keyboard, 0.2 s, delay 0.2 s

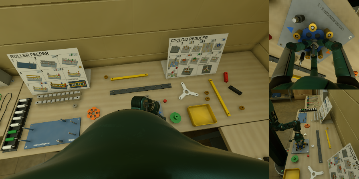R 92 749 227, 0 100 0, -97 0 -25, 20, tips 0 -17 152, 17 10 152, -16 9 152. Base. Camera 792, 0 88 48, 100 0 0

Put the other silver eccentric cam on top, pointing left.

> z7 thumb 0 -2 0 index 3 1 0 middle -2 1 0
